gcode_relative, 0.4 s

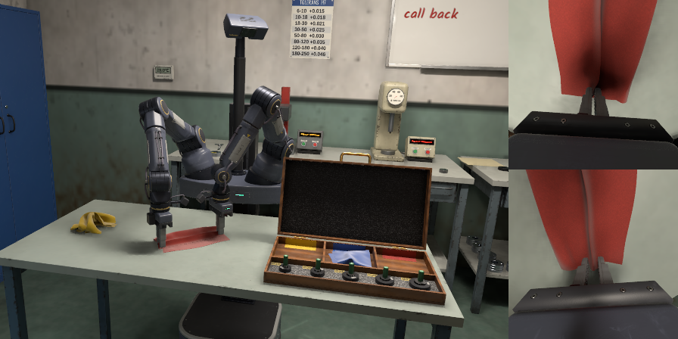R 563 -134 14, 0 0 -100, 75 67 1, 17. L 407 38 16, 0 0 -100, -74 -67 0, 4. Base. Camera 1863 431 636, -95 -18 -24, -19 98 3

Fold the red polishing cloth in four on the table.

T1 G91 G1 X3.7 Y4.1 Z-0.1 A-0.3 B-0.1 C-0.1 S21.4
T2 G91 G1 X3.3 Y2.8 Z-0.1 A-0.3 B-0.1 C0.0 S20.8
